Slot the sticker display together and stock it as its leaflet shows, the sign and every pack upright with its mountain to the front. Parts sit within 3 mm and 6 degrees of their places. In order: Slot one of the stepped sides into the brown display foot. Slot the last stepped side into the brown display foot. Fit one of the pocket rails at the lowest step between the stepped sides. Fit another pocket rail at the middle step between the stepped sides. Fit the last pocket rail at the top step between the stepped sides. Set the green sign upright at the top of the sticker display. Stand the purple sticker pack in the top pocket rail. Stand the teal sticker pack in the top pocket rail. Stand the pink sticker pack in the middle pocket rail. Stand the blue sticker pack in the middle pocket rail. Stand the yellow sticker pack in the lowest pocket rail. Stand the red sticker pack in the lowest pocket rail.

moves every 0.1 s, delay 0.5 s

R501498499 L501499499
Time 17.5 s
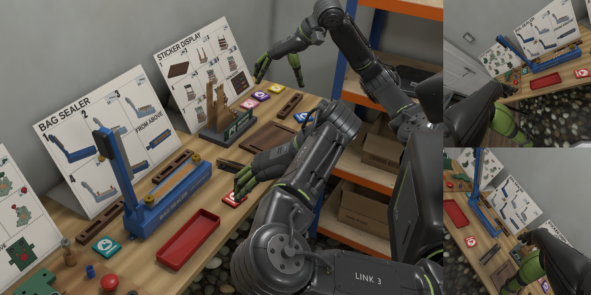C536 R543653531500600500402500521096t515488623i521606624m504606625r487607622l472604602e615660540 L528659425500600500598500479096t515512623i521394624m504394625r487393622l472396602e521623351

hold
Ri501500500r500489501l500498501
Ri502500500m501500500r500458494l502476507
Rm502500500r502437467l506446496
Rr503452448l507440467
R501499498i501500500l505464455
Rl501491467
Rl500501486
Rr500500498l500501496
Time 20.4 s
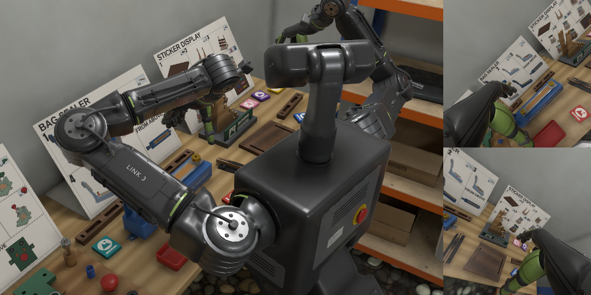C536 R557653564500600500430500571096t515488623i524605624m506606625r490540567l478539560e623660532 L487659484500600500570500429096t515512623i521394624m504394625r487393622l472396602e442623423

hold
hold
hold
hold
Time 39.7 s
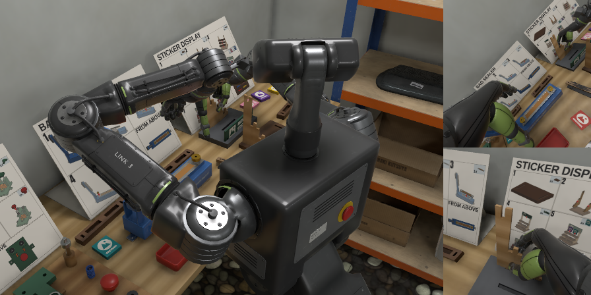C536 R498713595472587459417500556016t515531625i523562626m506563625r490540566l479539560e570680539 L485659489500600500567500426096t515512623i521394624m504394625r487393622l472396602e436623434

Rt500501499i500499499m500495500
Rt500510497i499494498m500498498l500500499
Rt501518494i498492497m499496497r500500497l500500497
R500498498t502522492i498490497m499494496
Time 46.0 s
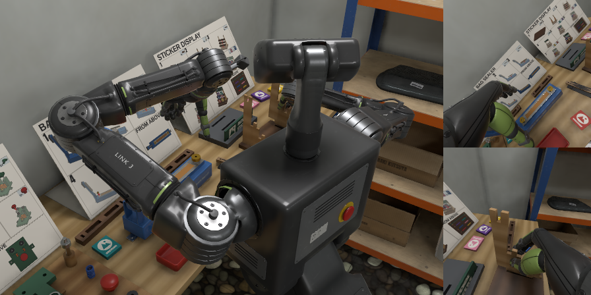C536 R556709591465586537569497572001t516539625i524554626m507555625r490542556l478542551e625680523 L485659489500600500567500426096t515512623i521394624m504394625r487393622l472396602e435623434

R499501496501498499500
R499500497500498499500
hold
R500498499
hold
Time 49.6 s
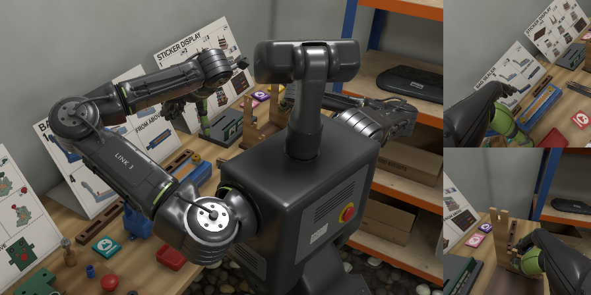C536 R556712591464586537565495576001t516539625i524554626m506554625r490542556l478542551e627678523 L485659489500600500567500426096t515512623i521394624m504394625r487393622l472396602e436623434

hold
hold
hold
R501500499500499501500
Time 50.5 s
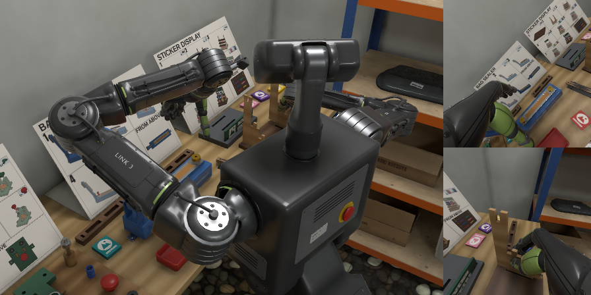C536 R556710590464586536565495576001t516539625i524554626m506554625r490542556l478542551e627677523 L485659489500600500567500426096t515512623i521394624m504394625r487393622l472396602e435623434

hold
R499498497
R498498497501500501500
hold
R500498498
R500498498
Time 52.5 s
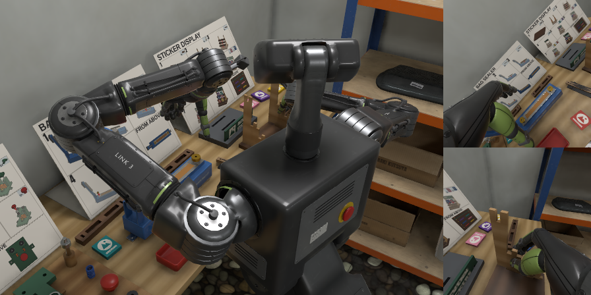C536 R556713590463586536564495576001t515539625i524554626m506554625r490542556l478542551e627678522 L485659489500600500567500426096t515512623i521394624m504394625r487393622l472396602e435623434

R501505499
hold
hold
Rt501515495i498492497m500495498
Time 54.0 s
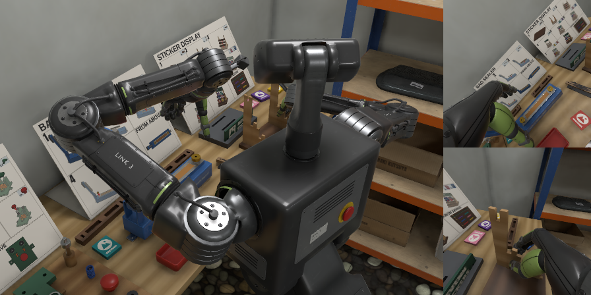C536 R556715590463586536564495576013t515532624i524561625m506561625r490542557l478541551e627679522 L485659489500600500567500426096t515512623i521394624m504394625r487393622l472396602e435623434

R508461486500498499500l500500502e515450500
R499457482499493497500r500499501e510450501
R488454480499488495500r500499501e503471502
R481459480499485493500e494508505
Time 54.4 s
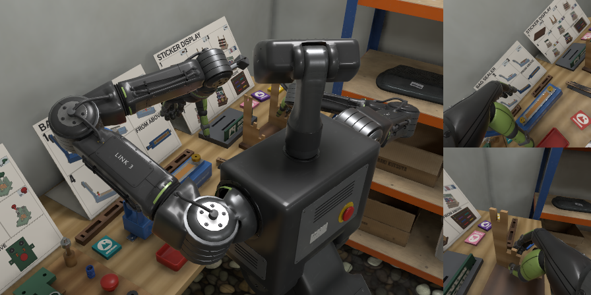C536 R557713590463586536564495576022t515528624i524566626m506565625r490542563l478539557e628677522 L485659489500600500567500426096t515512623i521394624m504394625r487393622l472396602e435623434

R476462482500484493500r500499501e484527510
R471469483500483494500
R469476483500483494500
R467483481501483493500
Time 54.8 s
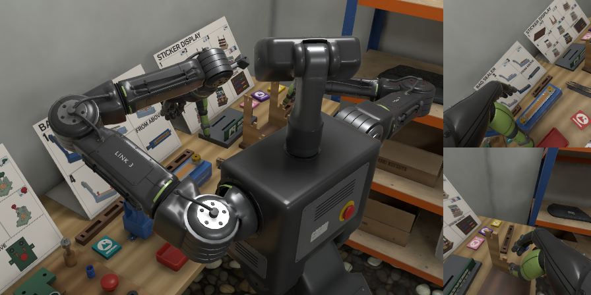C536 R559697584463586535561494579022t515528624i524566626m506565625r490542565l479539559e634658522 L485659489500600500567500426096t515512623i521394624m504394625r487393622l472396602e435623434

R465486479502482494500
R463490478501482494500
R463494478501483494500
R464498480501483494500
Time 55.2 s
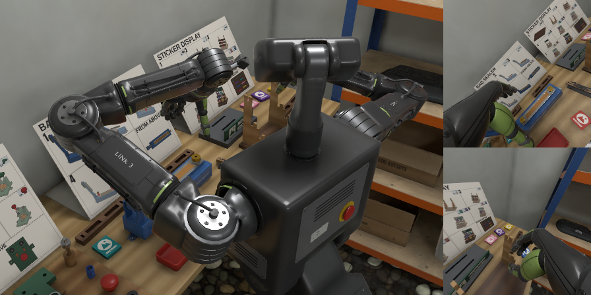C536 R550681575465590526540490591022t515528624i524566626m506565625r490540566l478539560e628665526 L485659489500600500567500426096t515512623i521394624m504394625r487393622l472396602e435623434

R464501480501483494500
R463504479501483494500
R463506479501483494500
R463510479501483493500
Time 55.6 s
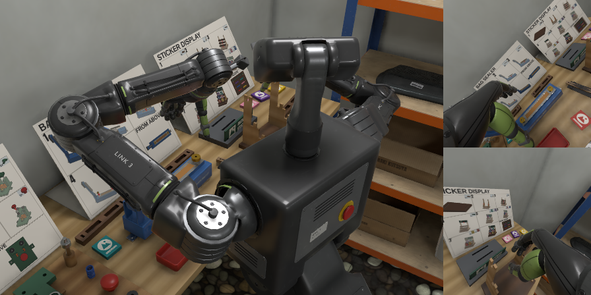C536 R535676567468593518513486598022t515528624i524566626m506565625r490540566l478539560e613672533 L485659489500600500567500426096t515512623i521394624m504394625r487393622l472396602e435623434

R465513480500483493500
R466516481499483493500
R467518482499483493500
R465522483499484493500
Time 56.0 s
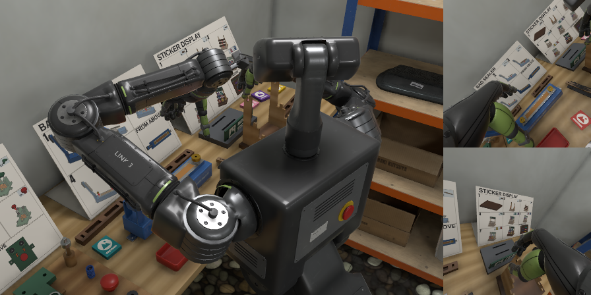C536 R519676558474596512486484598022t515528624i524566626m506565625r490540566l478539560e599676538 L485659489500600500567500426096t515512623i521394624m504394625r487393622l472396602e435623434

R464525484498484493500e474505499
R463528485498484493500
R463529487498484492500
R463531488497484492500
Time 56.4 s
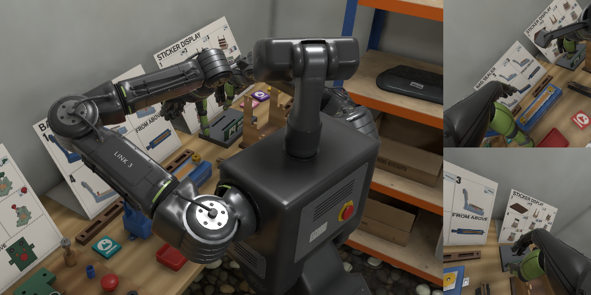C536 R504683550483598506460487591022t515528624i524566626m506565625r490540566l478539560e585679539 L485659489500600500567500426096t515512623i521394624m504394625r487393622l472396602e435623434

R463533489496484492500
R464534491496486493500
R466535492496487494500
R477531494498491496500
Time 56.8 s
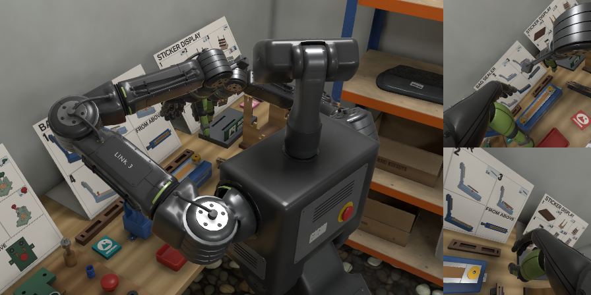C536 R488694543493600500438496578022t515528624i524566626m506565625r490540566l478539560e574682538 L485659489500600500567500426096t515512623i521394624m504394625r487393622l472396602e436623434

R490525497
R498514499500499500500
R501504500
hold
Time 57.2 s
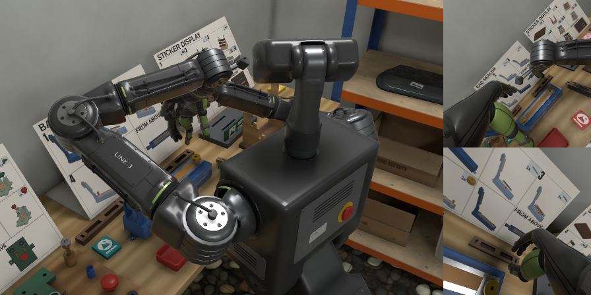C536 R472709538507600495421509561022t515528624i524566626m506565625r490540566l478539560e560684535 L485659489500600500567500426096t515512623i521394624m504394625r487393622l472396602e436623434

hold
R500499499
hold
R500500499t500495500i500504500m500505500
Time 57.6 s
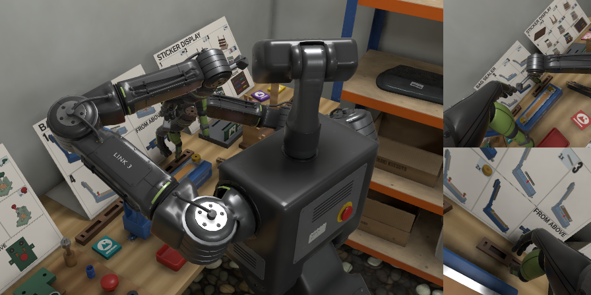C536 R466720537512599493417514554022t515528624i524566626m506565625r490540566l478539560e555687532 L485659489500600500567500426096t515512623i521394624m504394625r487393622l472396602e436623434

R501509500t500491500i500509500m500509500
R501519500499501500500
R501523500
R500521500
R500513499
hold
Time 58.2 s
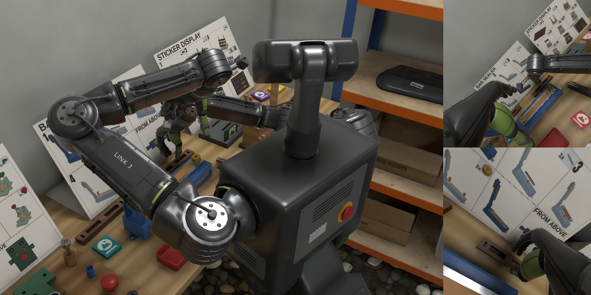C536 R466720537512599493417513554024t515527624i524566626m506567625r490540566l478539560e555687532 L485659489500600500567500426096t515512623i521394624m504394625r487393622l472396602e436623434

hold
hold
hold
hold
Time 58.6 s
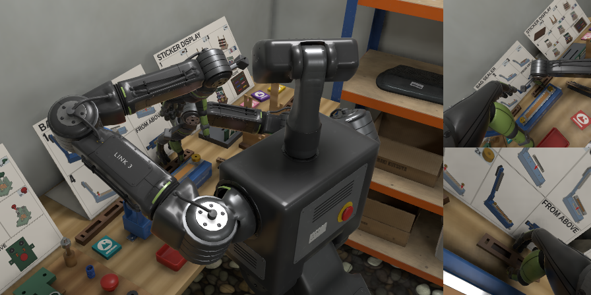C536 R466729537512599492417514554039t515520624i524574626m507574625r490540566l478539560e556691530 L485659489500600500567500426096t515512623i521394624m504394625r487393622l472396602e436623434

hold
R501500500
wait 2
Rt500512500i500489500m500490500
Ri500488500m500488500
Rt500504499i499497499m500499499
Rt501515495i499495497m499496497r500500498l500500498
Rt503529489i498489496m499489495r500500497l501500497
Rt504537484i498482494m499483493r500500497
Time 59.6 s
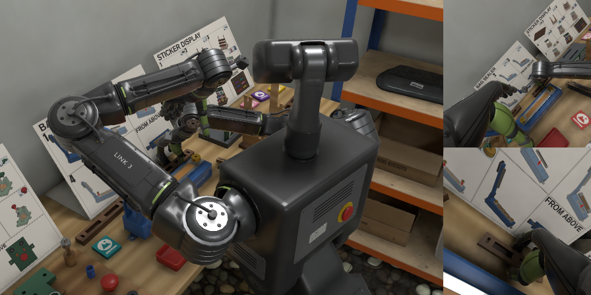C536 R466730537511599492417514554039t515520624i524574626m507574625r490540566l478539560e557692530 L485659489500600500567500426096t515512623i521394624m504394625r487393622l472396602e436623434

Ri497481494r500500497l501501497
Ri497480494m499481493r500500497
Rr500500497l500500498
Rt504535484r500500497l500500498
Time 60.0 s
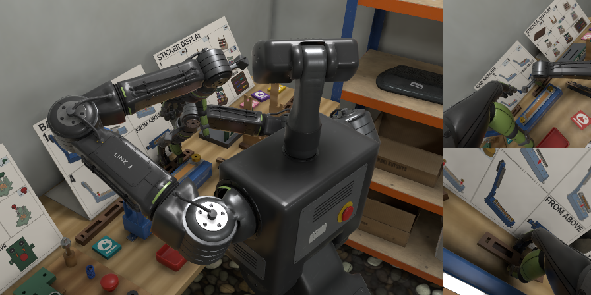C536 R466731537512599492417514554027t515527624i524568625m506569625r490540565l478539559e557692530 L485659489500600500567500426096t515512623i521394624m504394625r487393622l472396602e436623434

R500495499
R500488499m500482492r500501497l500501498
R500483499
R501482499
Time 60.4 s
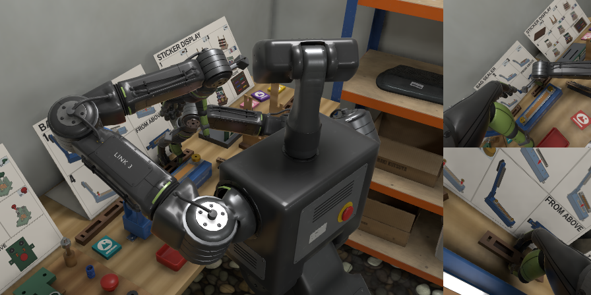C536 R466731537512599492417514554024t515529623i523568625m506568624r490540561l479540555e557692530 L485659489500600500567500426096t515512623i521394624m504394625r487393622l472396602e436623434

R501485499r500501499l500501499e499491504
R501491499
hold
Rt503535485r499501499
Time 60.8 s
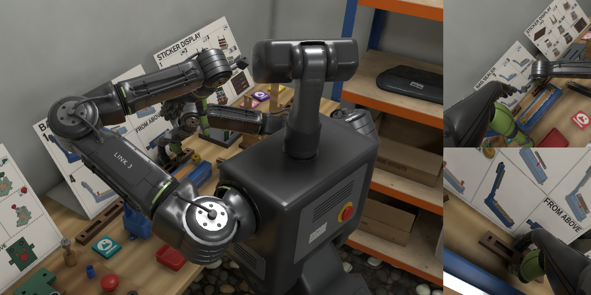C536 R466729537512599492417514554024t515529623i523568625m505568625r490540558l479540553e556691530 L485659489500600500567500426096t515512623i521394624m504394625r487393622l472396602e436623434

R500499499
hold
hold
R508487503
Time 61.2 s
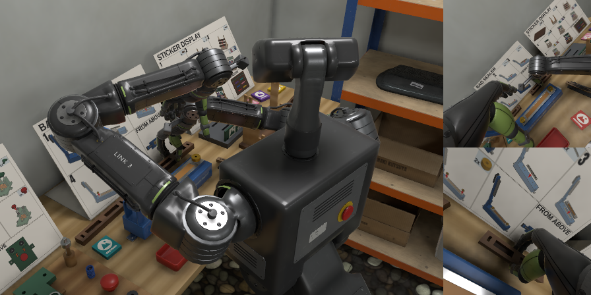C536 R466723537511599492417514554024t515529623i523568625m506568625r490542557l478541551e556688532 L485659489500600500567500426096t515512623i521394624m504394625r487393622l472396602e436623434

R517475506
R527466507
R534462504501500500500
R539462501
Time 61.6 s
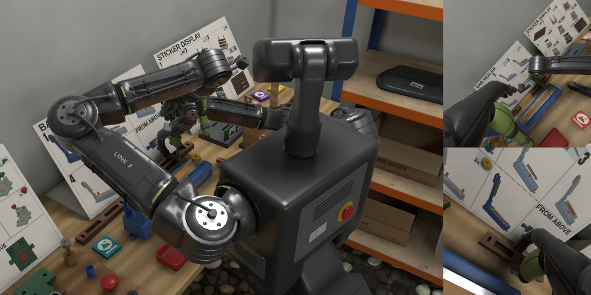C536 R466723537512599492417514554024t515529624i523568625m506568625r490542556l478542551e556688531 L485659489500600500567500426096t515512623i521394624m504394625r487393622l472396602e436623434

R542467498500500500500
R545471496
R546474494500501500500
R547478492
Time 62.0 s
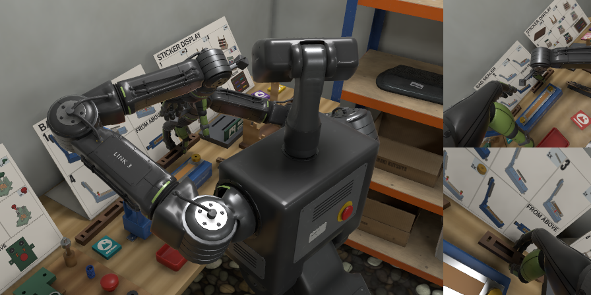C536 R473715540511599492417514554024t515529624i523568625m506568625r490542556l478542551e561685535 L485659489500600500567500426096t515512623i521394624m504394625r487393622l472396602e436623434

R549481491500501500500
R550485493500501500500
R551488496500501500500
R551492501500502500500e559479488
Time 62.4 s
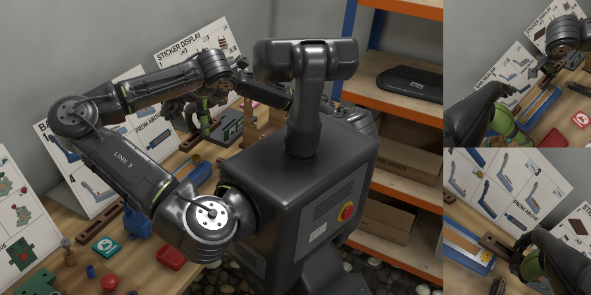C536 R491700540510599493417512555024t515529624i523568625m506568625r490542556l478542551e575681539 L485659489500600500567500426096t515512623i521394624m504394625r487393622l472396602e436623434

R551495506
R548501513499501500500
R544508520500502501500
R539516525t503534485r500501500
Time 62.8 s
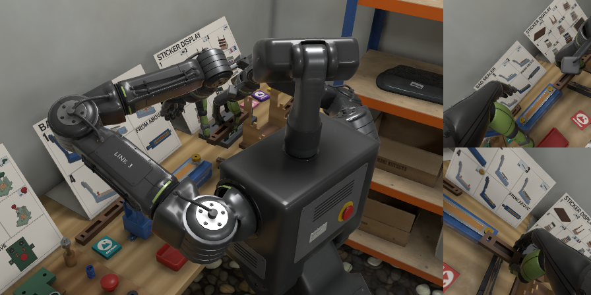C536 R512692537509599494418511556024t515529624i523568625m506568625r490542556l478542551e594676539 L485659489500600500567500426096t515512623i521394624m504394625r487393622l472396602e436623434

R535523528
R531528530500501501500
R527530531501502501500
R523530531501502501500
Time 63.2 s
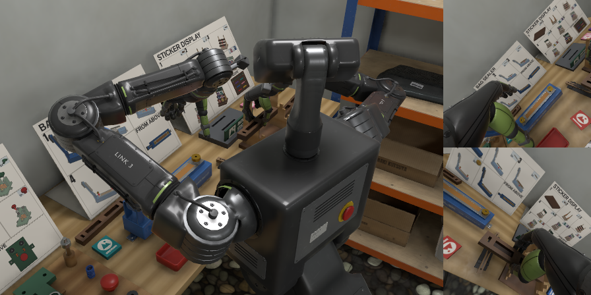C536 R534691540508599494419510558024t515529624i523568625m506568625r490542556l478542551e622665531 L485659489500600500567500426096t515512623i521394624m504394625r487393622l472396602e435623434

R518530528
R510527518
R502522508
R499512502
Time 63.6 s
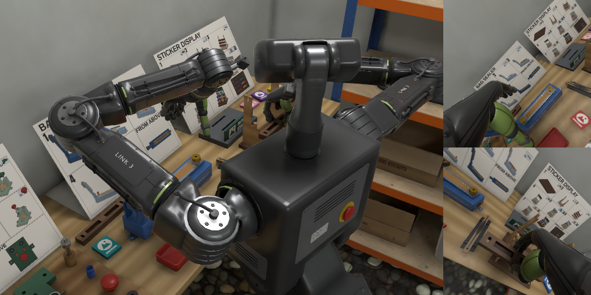C536 R549701552507600494420510560024t514529624i523568625m506568625r490543556l478542551e637642518 L485659489500600500567500426096t515512623i521394624m504394625r487393622l472396602e435623434

hold
R500498498501501500500
R500498498
hold
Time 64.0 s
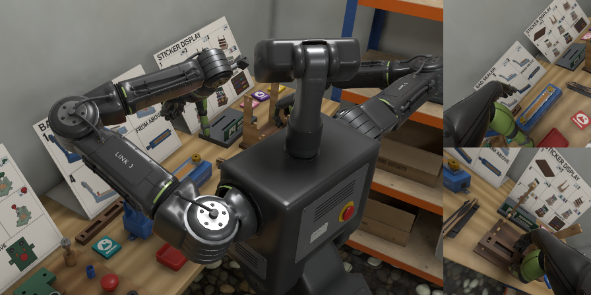C536 R557714564506600494421509561024t514529623i523568625m506568625r490543556l478542551e637642518 L485659489500600500567500426096t515512623i521394624m504394625r487393622l472396602e435623434

hold
hold
hold
R499498499
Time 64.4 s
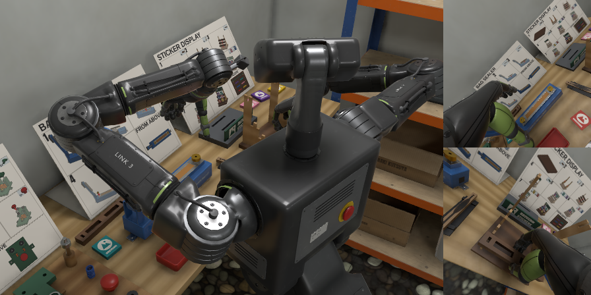C536 R557718565506600495421508561024t514529623i523568625m506568625r490543556l478542551e637644519 L485659489500600500567500426096t515512623i521394624m504394625r487393622l472396602e435623434

hold
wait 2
R499501498500501501500
R498503499500502501500
R498503499
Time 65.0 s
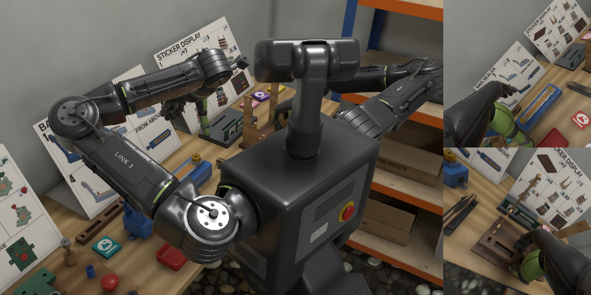C536 R557718565506600495422508562024t514529623i523568625m506568625r490543556l478542551e637644519 L485659489500600500567500426096t515512623i521394624m504394625r487393622l472396602e435623434

hold
hold
R500498498
hold
hold
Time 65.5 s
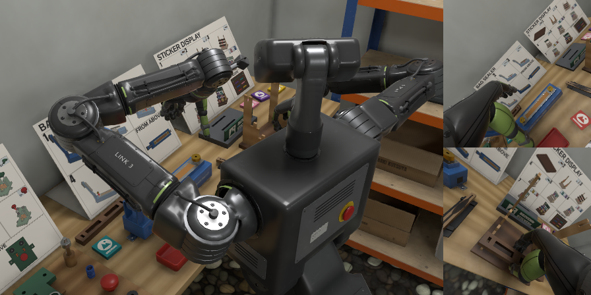C536 R556719565505600495422508563024t514529623i523568625m506568625r490543556l478542551e637645519 L485659489500600500567500426096t515512623i521394624m504394625r487393622l472396602e435623434

hold
R500501499
R501503499500501500500
R501505498
R500504498
R500502499
hold
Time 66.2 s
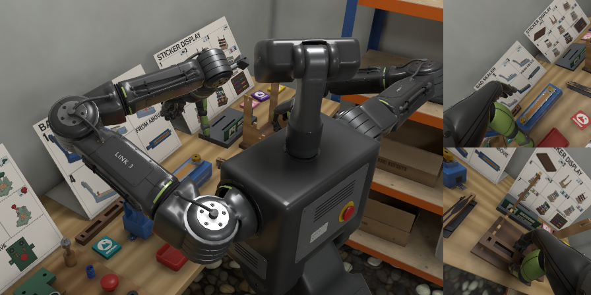C536 R556719565505600494423508563024t514529623i523568625m506568625r490543556l478542551e637645520 L485659489500600500567500426096t515512623i521394624m504394625r487393622l472396602e435623434

hold
Rt504533486i499481494
hold
hold
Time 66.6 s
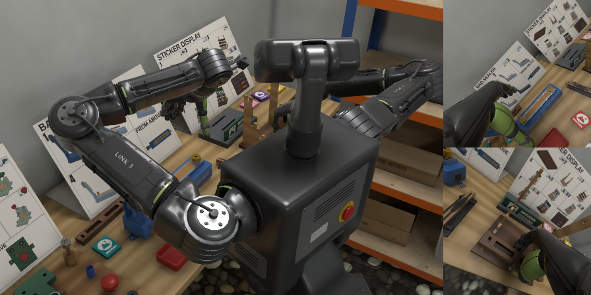C536 R556721565505600494423508564024t514529623i523568625m506568625r490543556l478542551e636646520 L485659489500600500567500426096t515512623i521394624m504394625r487393622l472396602e435623434

hold
R500504499
R499510499501500500500
hold
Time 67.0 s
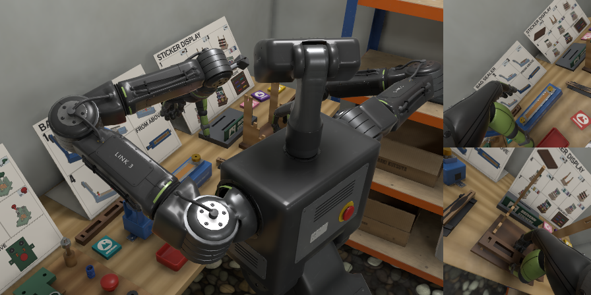C536 R556722565505600494423508564024t514529624i523568625m506568625r490543556l478542551e636646520 L485659489500600500567500426096t515512623i521394624m504394625r487393622l472396602e435623434

R500501499
R500500498t504532487i497483494
hold
Rt503525491i498487496m500486494
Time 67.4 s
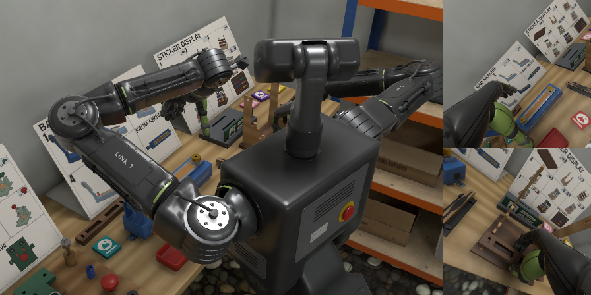C536 R556722565505600494423508564024t514529624i524567625m506568625r490543556l478542551e636646520 L485659489500600500567500426096t515512623i521394624m504394625r487393622l472396602e435623434

Rt501509498i500495499m500495498
Rt500499500i501501500m500501500
Rt500497500i501503500m500503500
Rt500496500i500505500m500505500
Rt501489500i500510500m500510500r500498503l500499501
Rt501491500i499506500m500507500r500497504l501498505
Rt500495500m500502500r500498506l500499504
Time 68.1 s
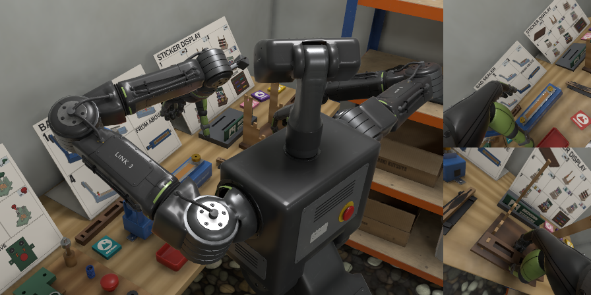C536 R556724565505600495423507564025t514528624i524568625m506568625r490543556l478542551e636647520 L485659489500600500567500426096t515512623i521394624m504394625r487393622l472396602e435623434

R500496499i500499500l500499502
R500485499i500499500l500500502
R501473500r500500502
R509465506500500499500r500500502
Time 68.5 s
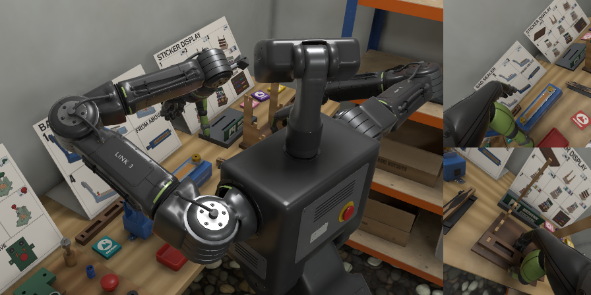C536 R556725565505600495423507564037t514522624i524574625m506575625r490542557l478541552e636648520 L485659489500600500567500426096t515512623i521394624m504394625r487393622l472396602e435623434

R517463513r500500502l500500502
R524466522501500498500r500500502e506487491
R526470530502500497500e504496495
R523478537503501497500l501500501
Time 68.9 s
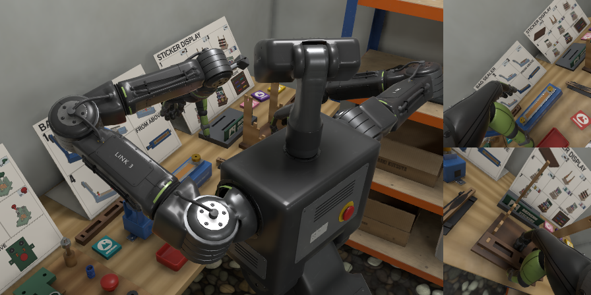C536 R556722565505600495423507564045t515517624i524577625m506577625r490540563l478540556e636646520 L485659489500600500567500426096t515512623i521394624m504394625r487393622l472396602e435623434

R519487543504502497500l501499501
R514495547506502498500
R509500550507502498500
R506505550507501498500
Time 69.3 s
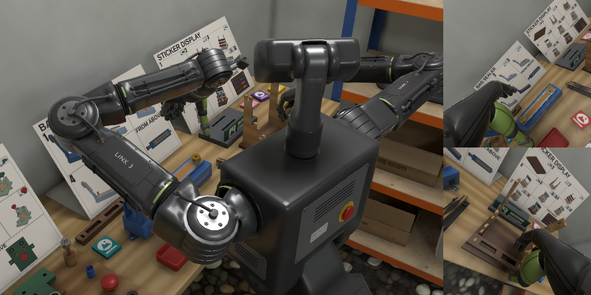C536 R563708571507600496424508564044t515517624i524576625m506577625r490540565l478540558e639639516 L485659489500600500567500426096t515512623i521394624m504394625r487393622l472396602e435623434

R503508550508498498500
R499512548508494499500
R495516547507491499500
R491521542506489499500
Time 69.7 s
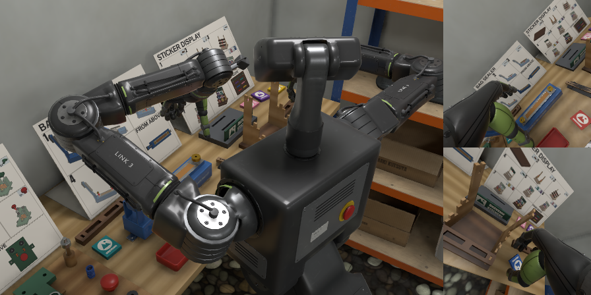C536 R572702590510599501425507566044t515517624i524576625m506577625r490540566l479539559e637645520 L485659489500600500567500426096t515512623i521394624m504394625r487393622l472396602e435623434

R489524535504488499500
R491524520503492499500
R495522507502496499500
R500513501
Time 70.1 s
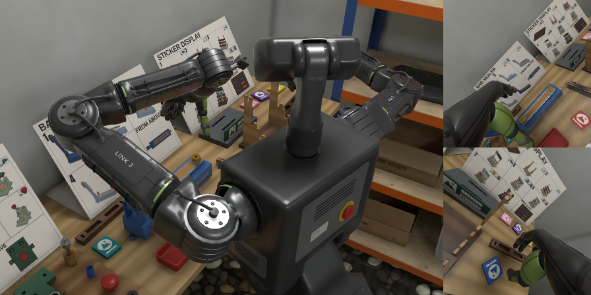C536 R574706613511599511423502564044t515517624i524576625m506577625r490540566l479539560e625663529 L485659489500600500567500426096t515512623i521394624m504394625r487393622l472396602e435623434

R500504499
hold
hold
R499510498t500498500i500502500m500502500
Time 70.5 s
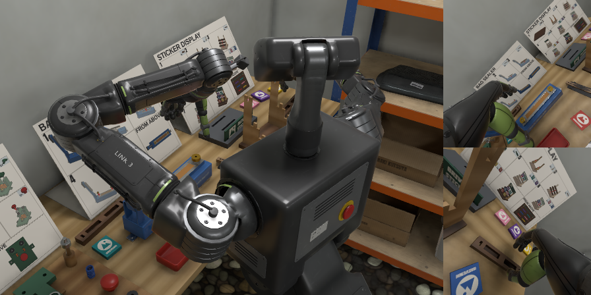C536 R569716628510598517414500551044t515517624i524576625m506577625r490540566l479539560e605671537 L485659489500600500567500426096t515512623i521394624m504394625r487393622l472396602e435623434

R500521497
R500524497
R500519499
R499510499
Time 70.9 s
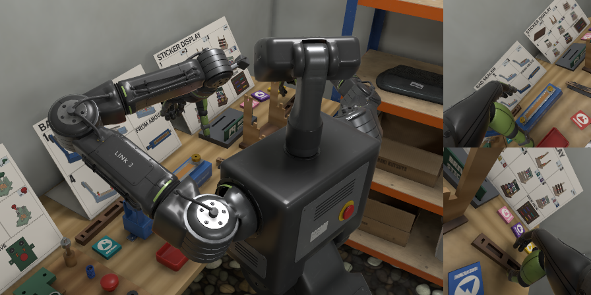C536 R570720629510598518414500550044t515517624i524576625m506577625r490540566l479539560e604673537 L485659489500600500567500426096t515512623i521394624m504394625r487393622l472396602e435623434

R500501498
R500499498
hold
hold
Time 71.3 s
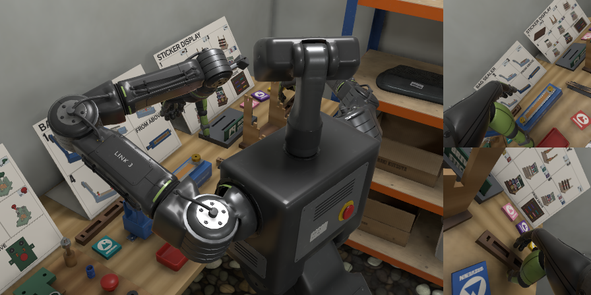C536 R569728628510598518414500551048t514515624i524578625m506579625r490540566l479539560e602676537 L485659489500600500567500426096t515512623i521394624m504394625r487393622l472396602e435623434

Rt501506500i500494500m500495500
Rt501512500i500488500m500489500
Rt500512500i500488500m500489500
Rt500510500i500489500m500489500
